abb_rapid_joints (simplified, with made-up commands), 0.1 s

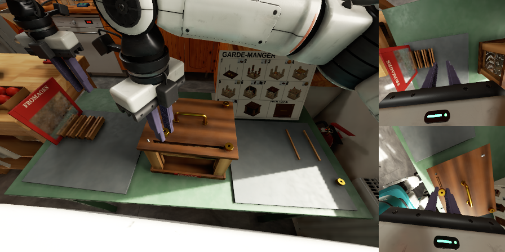R joints 100 -3 -81 91 100 -98 -145, 344 92 247, 0 0 -100, 87 -50 0, 22. L joints 118 57 -116 80 -75 91 19, 506 411 237, 1 0 -100, -1 -100 0, 27. Torso joints 402. Base. Head 6 53. Camera 144 7 543, 60 6 -80, 10 -99 0
T_ROB_R: MoveAbsJ [99.6,-3.1,-81.2,91.2,99.9,-98.1,-144.5], v10, fine, tool0;
T_ROB_R: g_MoveTo 21.9;
T_ROB_L: MoveAbsJ [118.2,57.2,-115.9,79.6,-75.1,90.8,18.7], v10, fine, tool0;
T_ROB_L: g_MoveTo 27.1;
Set_torso [401.7];
Set_base [0.0,0.0,0.0];
Set_head [5.7,52.7];

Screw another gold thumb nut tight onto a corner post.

T_ROB_R: MoveAbsJ [99.6,-8.7,-81.2,85.0,98.5,-97.6,-152.3], v300, fine, tool0;
T_ROB_R: g_MoveTo 15.6;
T_ROB_L: MoveAbsJ [118.1,57.2,-115.9,79.7,-75.1,90.7,18.8], v30, fine, tool0;
Set_torso [402.6];
